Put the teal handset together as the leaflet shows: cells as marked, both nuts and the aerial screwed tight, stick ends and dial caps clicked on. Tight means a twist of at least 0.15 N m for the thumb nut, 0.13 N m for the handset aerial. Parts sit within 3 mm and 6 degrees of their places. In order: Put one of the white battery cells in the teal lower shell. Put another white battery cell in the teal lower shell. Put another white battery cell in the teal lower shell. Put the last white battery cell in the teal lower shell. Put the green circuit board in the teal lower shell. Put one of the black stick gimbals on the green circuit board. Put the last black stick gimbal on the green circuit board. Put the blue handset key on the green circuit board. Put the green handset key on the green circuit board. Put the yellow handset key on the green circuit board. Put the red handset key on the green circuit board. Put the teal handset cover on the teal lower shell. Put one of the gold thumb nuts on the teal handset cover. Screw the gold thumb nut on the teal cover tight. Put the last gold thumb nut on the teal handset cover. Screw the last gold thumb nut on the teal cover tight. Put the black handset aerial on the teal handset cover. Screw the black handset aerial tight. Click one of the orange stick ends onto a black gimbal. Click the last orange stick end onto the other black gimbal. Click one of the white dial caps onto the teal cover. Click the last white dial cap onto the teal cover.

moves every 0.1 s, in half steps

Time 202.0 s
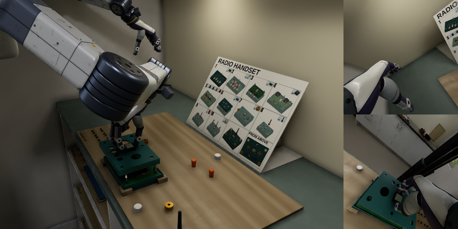C524 R468605432501600500413501451024t516526624i524565626m507566625r489542556l478542551e474541371 L475562566500600500417500444096t515512623i521394624m504394625r487394622l472396602e375494572

R508510498
R508512498498500501500
R506510498
R506510498
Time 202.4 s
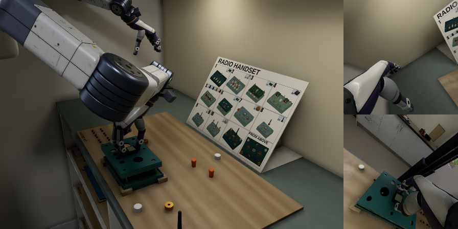C524 R470607432500600500413500451024t516526624i524565626m507566625r489542556l478542551e474542371 L475562566500600500417500444096t515512623i521394624m504394625r487394622l472396602e375494572

R507508496
R505510496
R504510499
R500510500
